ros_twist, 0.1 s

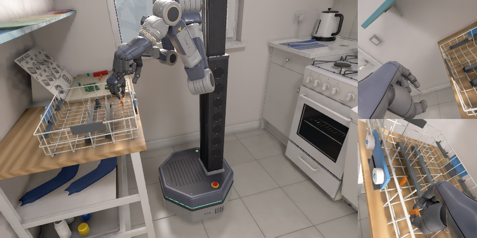R 396 29 886, 0 0 -100, 71 70 0, 1, tips 15 34 124, 16 58 125, 7 43 73, -10 40 65, -21 39 59. L 344 421 1097, 17 0 -98, -95 -26 -17, 17, tips 15 -24 124, 15 -69 125, 6 -43 75, -10 -41 66, -21 -40 59. Base. Camera 339 1112 1328, -19 -85 -50, -97 25 -6

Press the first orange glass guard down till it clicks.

right_twist: {linear: {x: 0.000, y: 0.002, z: 0.021}, angular: {x: 0.00, y: 0.00, z: 0.00}}
right_gripper: {position: 0.000}
right_thumb: {thumb_x: 0.000, thumb_y: 0.000, thumb_z: 0.000}
right_index: {index_x: 0.000, index_y: 0.000, index_z: 0.000}
right_middle: {middle_x: 0.000, middle_y: 0.001, middle_z: -0.015}
right_ring: {ring_x: 0.000, ring_y: 0.000, ring_z: 0.000}
right_little: {little_x: 0.000, little_y: 0.000, little_z: 0.000}
left_twist: {linear: {x: 0.000, y: 0.000, z: 0.000}, angular: {x: 0.00, y: 0.00, z: 0.00}}
left_gripper: {position: 0.017}
left_thumb: {thumb_x: 0.000, thumb_y: 0.000, thumb_z: 0.000}
left_index: {index_x: 0.000, index_y: 0.000, index_z: 0.000}
left_middle: {middle_x: 0.000, middle_y: 0.000, middle_z: 0.000}
left_ring: {ring_x: 0.000, ring_y: 0.000, ring_z: 0.000}
left_little: {little_x: 0.000, little_y: 0.000, little_z: 0.000}
cmd_vel: {linear: {x: 0.000, y: 0.000}, angular: {z: 0.00}}
